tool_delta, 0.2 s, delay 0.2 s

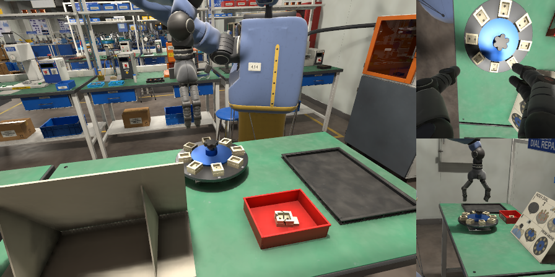R -74 259 695, 1 100 0, 23 0 -97, 109, tips 0 -67 176, 15 65 178, -15 65 178. Camera 473, -2 46 89, 100 4 0

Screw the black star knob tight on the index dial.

R439459491501499481501t500500500i500501500m500500500
